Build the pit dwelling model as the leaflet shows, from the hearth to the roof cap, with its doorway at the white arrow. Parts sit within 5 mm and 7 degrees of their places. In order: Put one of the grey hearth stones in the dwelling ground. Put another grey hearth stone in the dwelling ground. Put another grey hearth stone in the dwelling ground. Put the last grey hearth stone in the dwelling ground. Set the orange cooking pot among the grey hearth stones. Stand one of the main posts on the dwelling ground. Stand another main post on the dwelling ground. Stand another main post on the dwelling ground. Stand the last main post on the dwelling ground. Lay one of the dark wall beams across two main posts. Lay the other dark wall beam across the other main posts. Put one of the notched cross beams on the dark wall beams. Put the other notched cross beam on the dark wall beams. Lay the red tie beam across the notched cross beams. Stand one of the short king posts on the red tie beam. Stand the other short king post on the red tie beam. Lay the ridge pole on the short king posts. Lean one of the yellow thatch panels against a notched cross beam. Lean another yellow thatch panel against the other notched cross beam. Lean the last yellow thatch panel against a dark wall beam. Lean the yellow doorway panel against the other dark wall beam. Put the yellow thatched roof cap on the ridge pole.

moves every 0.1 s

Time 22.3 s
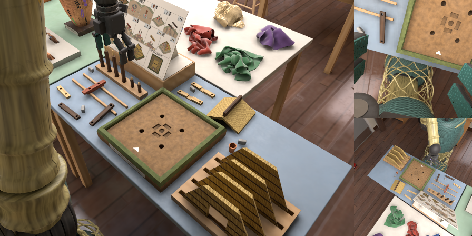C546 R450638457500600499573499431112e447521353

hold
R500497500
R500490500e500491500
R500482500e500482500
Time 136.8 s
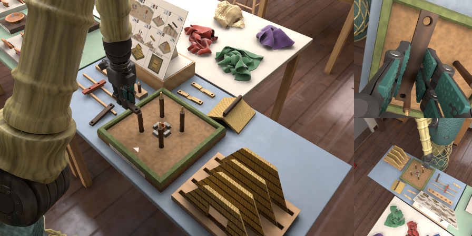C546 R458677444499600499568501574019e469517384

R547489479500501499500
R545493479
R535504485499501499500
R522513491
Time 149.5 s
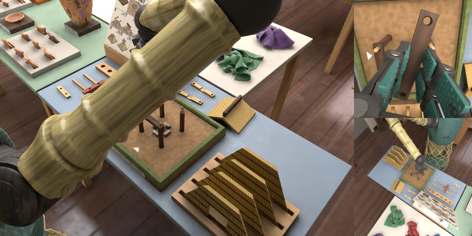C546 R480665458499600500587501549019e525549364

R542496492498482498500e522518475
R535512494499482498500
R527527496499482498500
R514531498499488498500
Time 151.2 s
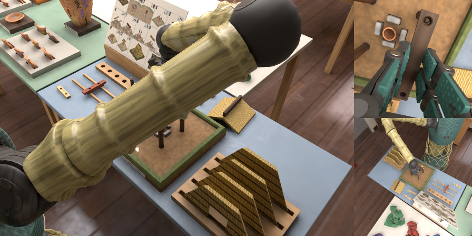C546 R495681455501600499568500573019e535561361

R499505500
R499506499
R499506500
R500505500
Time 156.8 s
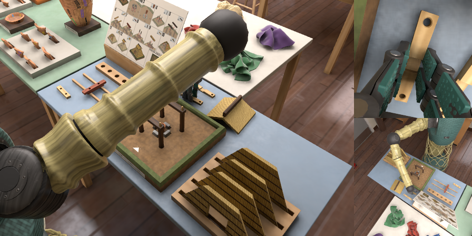C546 R513721501500600499561501579019e526591407

R499488499500495500500e504497493
R497476497500490500500e506491487
R494467493500486500500e506485484
R492465490500484500500e506482482
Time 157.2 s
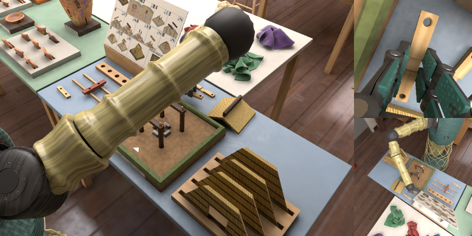C546 R512710499500600500547500588019e528587402

R488465486500483500500e507482479
R486467483499483500500e507484479
R485469481499482500500
R483471481499482500500
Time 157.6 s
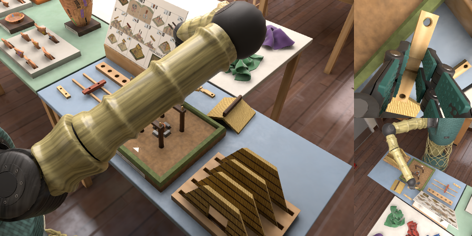C546 R506696492500600500522500598019e531579392

R481473479499482500500
R481474478499482500500
R481474476500482501500e508491476
R480475476500482501500e508493476
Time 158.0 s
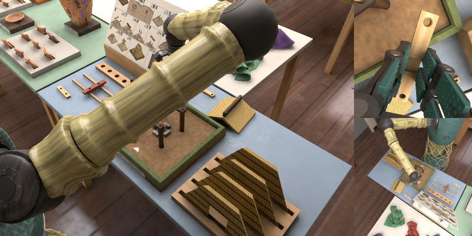C546 R498685482500600500495500600019e534573382

R480476476499482500500e506493479
R480476477499483500500
R480475477499483500500
R480475476499482500500
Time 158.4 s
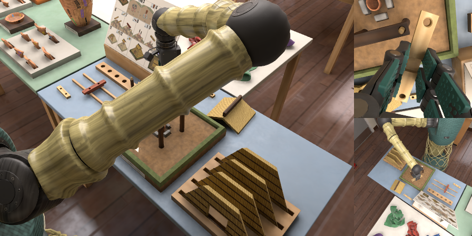C546 R490676473501600500472500596019e536570373

R480477475499482501500
R479479475499482501500e506498481
R477484473499482500500e506500483
R477491473499482500500
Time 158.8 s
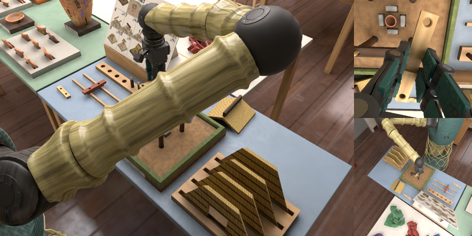C546 R480667461500600500444500583019e538568365

R480507477499482500500
R486523484500484501500
R493529492500489501500
R498526497500494500500e503511508
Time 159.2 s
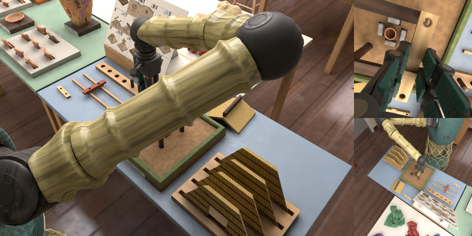C546 R475676455500600499428500570019e539571364

R499514499500497500500
hold
R499499500
hold
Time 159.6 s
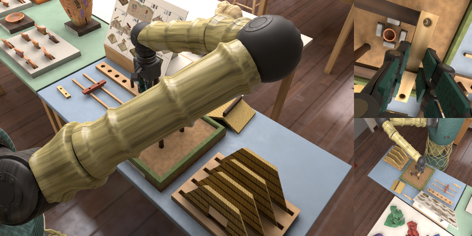C546 R475678454500600499427500569019e540573365

hold
hold
R500501500
R500503500
R500505500
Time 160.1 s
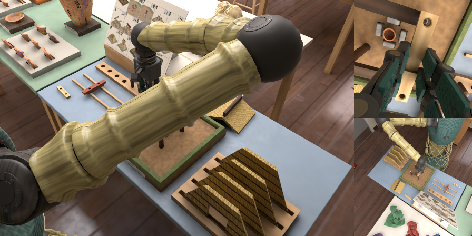C546 R475679455500600499427500569019e540573366

R500505500
R500505500
R500505500
R499506500
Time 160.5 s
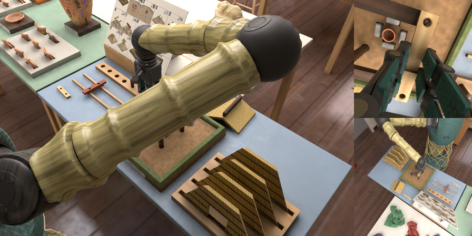C546 R475681455500600499427500569019e540573367

R499506500
R500505500
R500505500
R499505500
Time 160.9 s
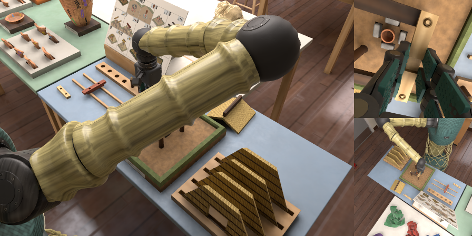C546 R475684455500600499427500569019e540574368

R499503500
hold
hold
R500501500500500500515
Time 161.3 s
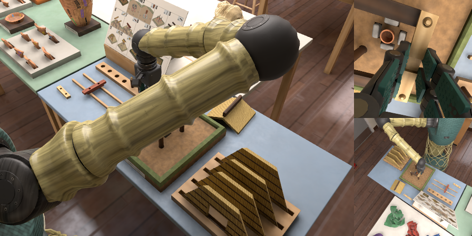C546 R475684455500600499427500569019e540574368

R500501500500500500510
hold
hold
hold
hold
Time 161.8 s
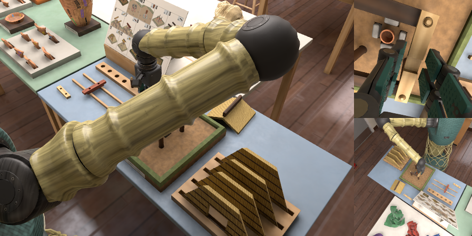C546 R475685455500600499427500569029e540574368

R500485501500504500500
R502472503500508500508e499492490
R509470511500513500500e499492492
R518477520500517499500e497493499
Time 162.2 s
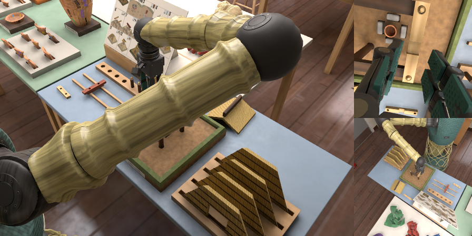C546 R477676457500600500436500577037e540572365

R523489528500518499500
R525500530500518500500
R526507530500518500500
R526511530500519500500e495504518
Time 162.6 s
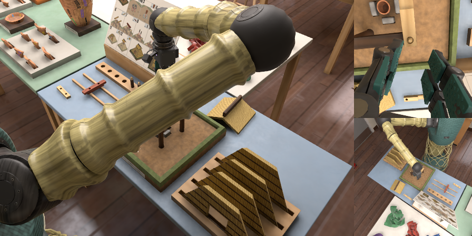C546 R490675471500600499462501593037e537570370

R525514529500519499500e496506519
R525515529500519499500
R525514529501518499500
R525514529501518499500
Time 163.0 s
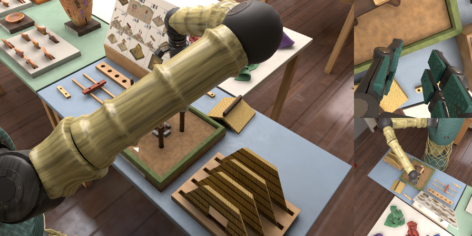C546 R500680482500600499487501599037e535573379

R524513528501518500500
R525514529501519500500e494511521
R525515529501519499500e494512522
R525515528500518499500
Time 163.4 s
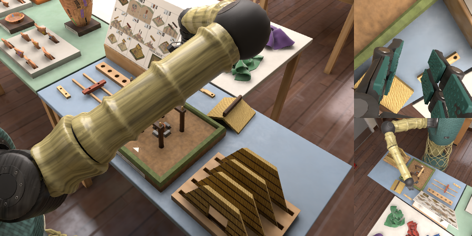C546 R512688496500600499518501598037e532577389

R524516528501518500500
R523518527501519499500
R522521526501519499500
R521524525501518499500
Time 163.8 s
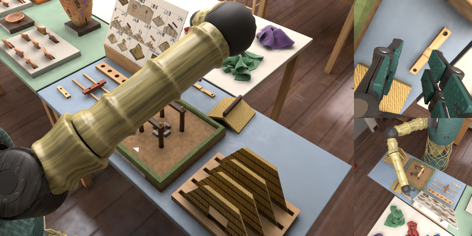C546 R521695506500600499542501591037e528583400

R518529521501518499500e493522522
R515531517501518500500e494523520
R510530511501516500500e495520517
R504526506501513499500e496514512
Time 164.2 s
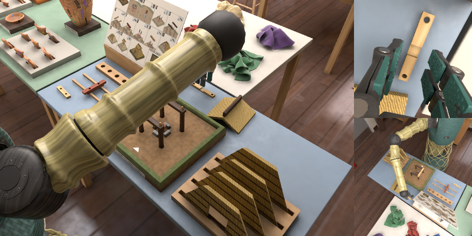C546 R528709514499600499566501575037e525592409

R501515502501507499500
hold
hold
R499499499500500500500
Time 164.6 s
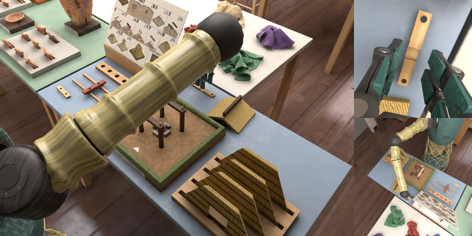C546 R529712514500600500569500573037e525594410

R499501500
R499509500
R498518499
R499519499
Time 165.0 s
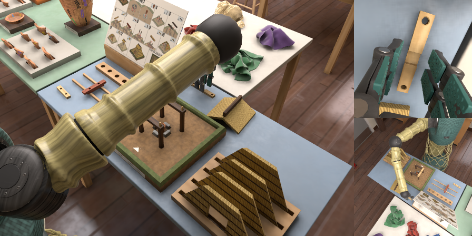C546 R528717514500600499569501572037e524596411

R499515499
R499509499
R499506499
hold
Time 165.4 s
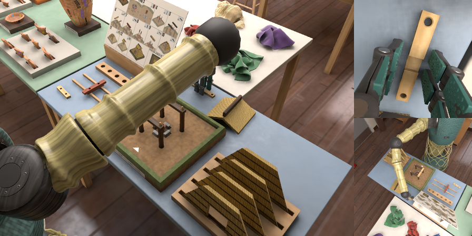C546 R528721514500600499569501572037e524598413

R500501500
R500500500500500500473
hold
R499499500
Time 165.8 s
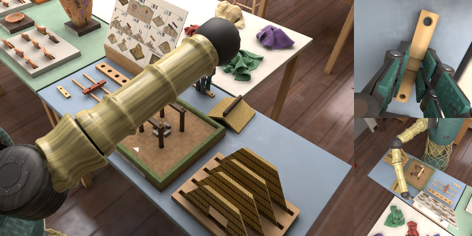C546 R528721514500600499569501572019e524599413

hold
hold
hold
R498487496500505500500
R496474492500510500500e503480488
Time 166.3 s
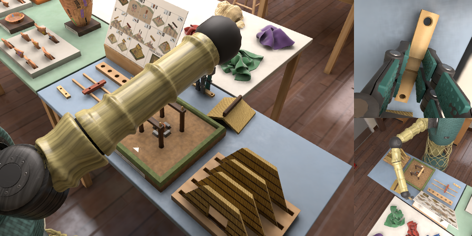C546 R528720514500600499571501570019e524597412

R492465483500514500500e505471481
R488465474499517500500e505466477
R486467469499519500500e505463473
R485470466499519500500
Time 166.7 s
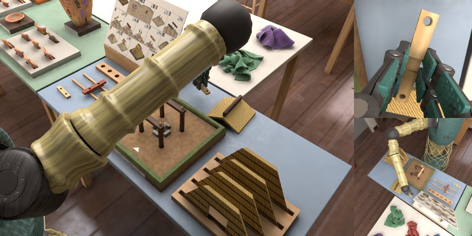C546 R524705504500600500586500551019e526583402

R485472464499519501500
R485473464499519501500
R484474463499519501500e501469471
R484474463499519500500e499470471
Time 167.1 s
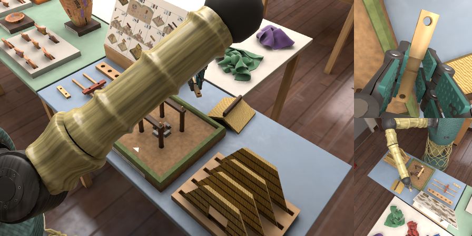C546 R516692486500600500598500521019e527568389

R484474463499520500500e497469470
R483474464499519500500e495470471
R483474464499519500500
R484474463499519501500
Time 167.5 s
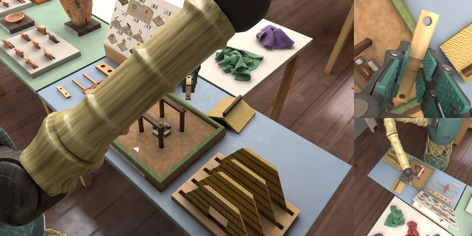C546 R510681470500600500600500492019e525554376

R484474463499519501500
R484474463499520500500e488472469
R484474463499520500500
R483476463499519500500
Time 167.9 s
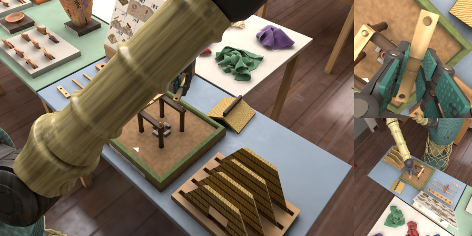C546 R503670454500600501593500464019e520541361

R483480461499519500500e483473469
R483488460499519500500
R485505464499519501500
R488522472499518501500
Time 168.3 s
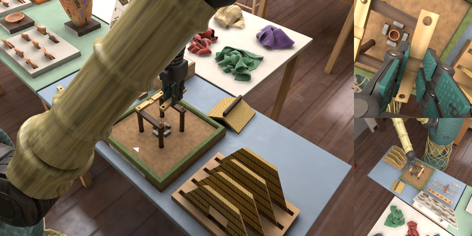C546 R496669438500600500579500439019e512530350

R493530485499513500500e491497518
R497528496499508500500
R499517499
hold
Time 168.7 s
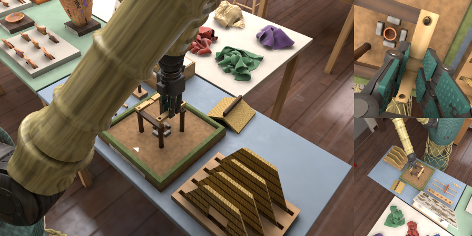C546 R495679436500600499573499431019e509530358

hold
hold
R500500500
R500502500
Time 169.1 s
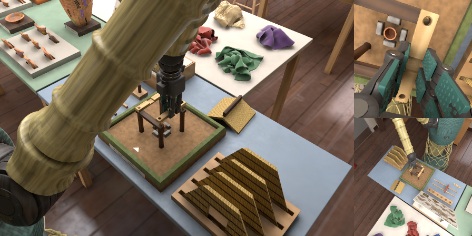C546 R495678436500600499573499431019e509530358

R500504500
R500505500
R500506501
R499506500
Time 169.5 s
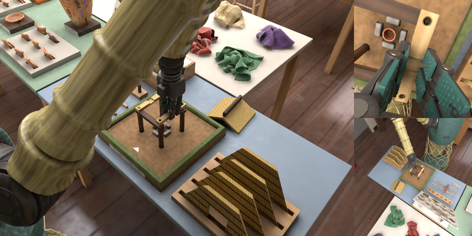C546 R495681436500600499573499431019e509531360

R499505500
R499505500
R500505500
R500505500
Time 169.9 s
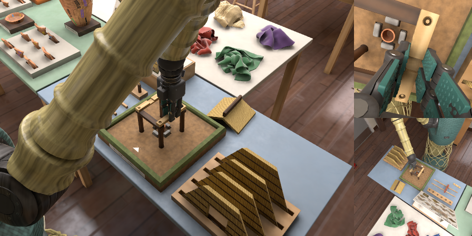C546 R495683436500600499573499431019e509531362

R499505500
R499504500
hold
hold
hold
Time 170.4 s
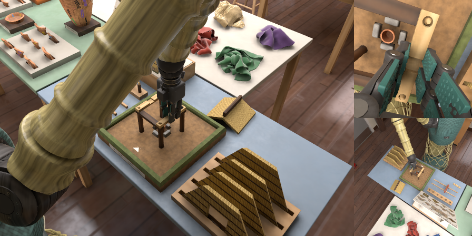C546 R495685436500600499573499431019e509532364

R500500499500500500515
R499500500500500500510
R499500500
hold
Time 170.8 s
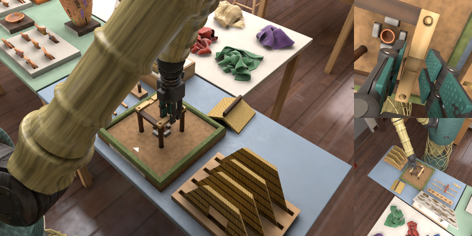C546 R495685436500600499573500431029e509532364

hold
hold
R498483502e503498485
R494467505500500500508
R482466514
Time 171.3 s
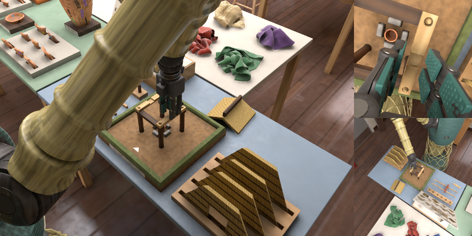C546 R494678437500600499573500431033e509530358

R469475525
R461491533499500500500e482496531
R460502535e482501541
R460510534e479504546
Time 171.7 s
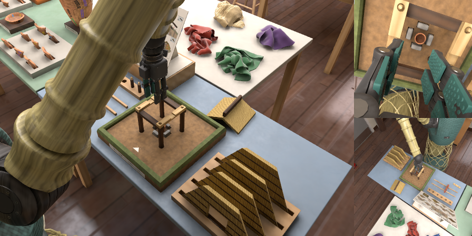C546 R479672449500600499573499431037e500527370

R459513534e476506547
R458514534e475507546
R459514535e475508545
R459515535e474511543
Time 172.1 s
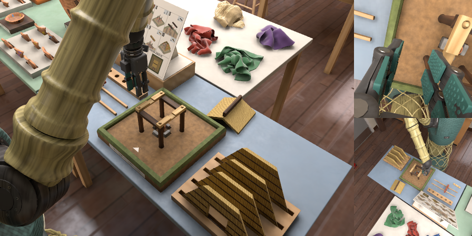C546 R464677462501600498573498431037e489530391

R459515535e473513541
R459514534e473513539
R459514534e473514537
R459514534e472516536
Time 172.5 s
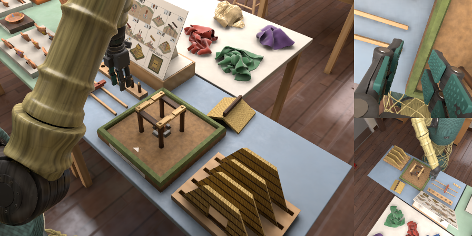C546 R444685479501600498573498431037e476536409

R460515535e472518534
R460515535e471519533
R460515534e471520531
R459515535e471522530
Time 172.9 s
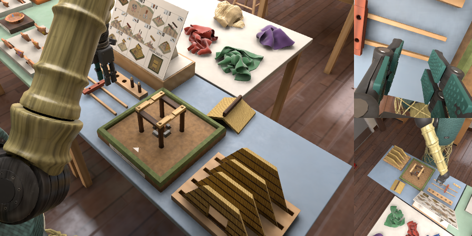C546 R428690493500600498573499431037e464544424

R460518534e471524529
R462522532e471527529
R466525529e473528527
R475526521e480526522
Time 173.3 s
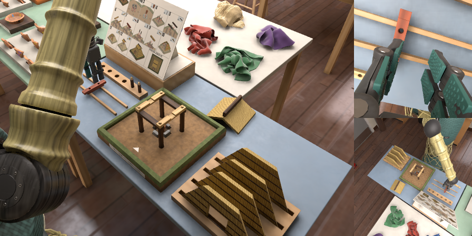C546 R412699507500600498573498431037e451556436

R486525513
R496515505
R500505501
hold
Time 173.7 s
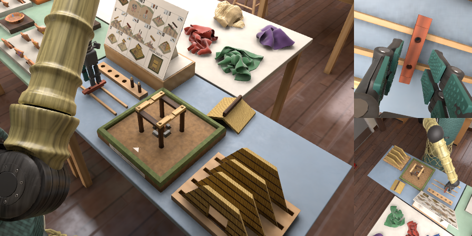C546 R406707512500600499573499431037e448562441

hold
hold
hold
hold
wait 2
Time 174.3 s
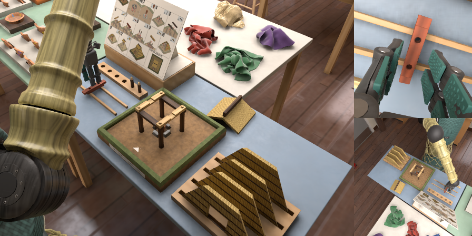C546 R406707512500600499573499431037e448562441

R501511500
R501521500
R500522500
R500516500
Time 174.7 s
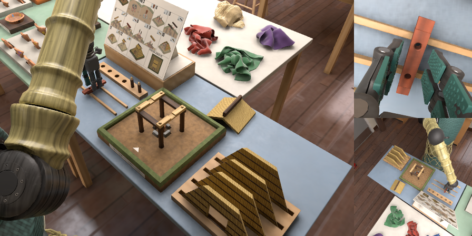C546 R406714512500600499573499431037e446566443

R500510499
R500506500
R500503500
hold
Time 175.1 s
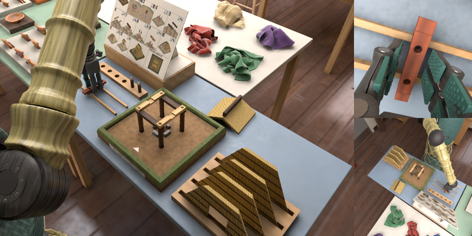C546 R407717512500600499573499431037e446568445

R500500499501500499473
hold
R499500500500500500500
hold
